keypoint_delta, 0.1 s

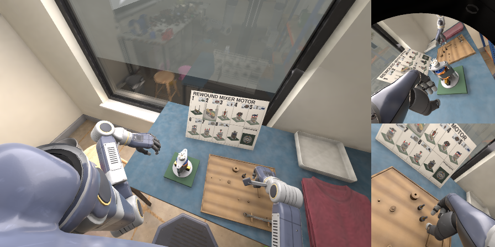R 324 687 211, 0 100 -3, 27 3 96, 12, tips 15 28 124, 15 66 126, 6 44 74, -10 40 66, -22 39 60. L -159 610 319, 20 98 3, -97 21 -13, 19, tips 15 -30 125, 21 -64 125, 4 -65 126, -12 -65 122, -28 -67 109. Base. Camera 764, 0 77 63, 100 0 0

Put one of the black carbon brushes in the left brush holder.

R499508503500501510498499501t500500500i500500500m500500499r500500500l500500500 L500500500t500500500i500500500m500500501r500500500l500500500 B500500500
